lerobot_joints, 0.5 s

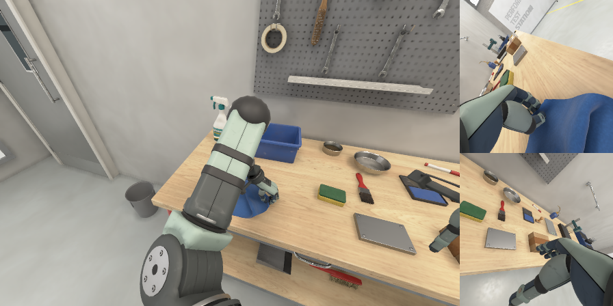R joints 140 -7 67 74 70 -20 -9, 529 56 266, 0 0 -100, 100 0 0, 81, tips 13 -10 103, 18 89 104, 3 90 105, -11 90 102. L joints 131 28 -47 105 -59 -11 -69, 414 414 10, 1 0 -100, -79 61 -1, 2, tips 14 -36 101, 17 -49 103, 4 -52 104, -10 -50 102. Torso joints 736. Camera 92 80 583, 35 72 -60, 90 -43 0
{"right_j1.pos": 140.3, "right_j2.pos": -6.9, "right_j3.pos": 66.8, "right_j4.pos": 73.6, "right_j5.pos": 69.6, "right_j6.pos": -19.5, "right_j7.pos": -8.8, "right_grip.pos": 100, "right_thumb_x.pos": 12.5, "right_thumb_y.pos": -10.3, "right_thumb_z.pos": 103.3, "right_index_x.pos": 17.8, "right_index_y.pos": 89.0, "right_index_z.pos": 104.3, "right_middle_x.pos": 3.3, "right_middle_y.pos": 89.6, "right_middle_z.pos": 105.3, "right_ring_x.pos": -10.6, "right_ring_y.pos": 89.9, "right_ring_z.pos": 102.2, "left_j1.pos": 131.5, "left_j2.pos": 27.7, "left_j3.pos": -47.5, "left_j4.pos": 104.9, "left_j5.pos": -59.3, "left_j6.pos": -10.7, "left_j7.pos": -68.6, "left_grip.pos": 3, "left_thumb_x.pos": 13.7, "left_thumb_y.pos": -35.8, "left_thumb_z.pos": 100.8, "left_index_x.pos": 17.3, "left_index_y.pos": -48.9, "left_index_z.pos": 103.4, "left_middle_x.pos": 3.6, "left_middle_y.pos": -52.5, "left_middle_z.pos": 103.8, "left_ring_x.pos": -10.3, "left_ring_y.pos": -50.1, "left_ring_z.pos": 102.3, "t1.pos": 735.7}

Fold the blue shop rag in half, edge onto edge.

{"right_j1.pos": 140.4, "right_j2.pos": -6.7, "right_j3.pos": 66.8, "right_j4.pos": 73.9, "right_j5.pos": 69.7, "right_j6.pos": -19.5, "right_j7.pos": -8.7, "right_grip.pos": 100, "right_thumb_x.pos": 12.5, "right_thumb_y.pos": -10.3, "right_thumb_z.pos": 103.3, "right_index_x.pos": 17.8, "right_index_y.pos": 89.0, "right_index_z.pos": 104.3, "right_middle_x.pos": 3.3, "right_middle_y.pos": 89.6, "right_middle_z.pos": 105.3, "right_ring_x.pos": -10.6, "right_ring_y.pos": 89.9, "right_ring_z.pos": 102.2, "left_j1.pos": 144.9, "left_j2.pos": 25.1, "left_j3.pos": -59.3, "left_j4.pos": 117.7, "left_j5.pos": -61.0, "left_j6.pos": -8.3, "left_j7.pos": -66.7, "left_grip.pos": 0, "left_thumb_x.pos": 13.7, "left_thumb_y.pos": -38.9, "left_thumb_z.pos": 99.9, "left_index_x.pos": 17.3, "left_index_y.pos": -46.3, "left_index_z.pos": 102.7, "left_middle_x.pos": 3.6, "left_middle_y.pos": -48.3, "left_middle_z.pos": 104.0, "left_ring_x.pos": -10.3, "left_ring_y.pos": -46.9, "left_ring_z.pos": 102.3, "t1.pos": 735.6}
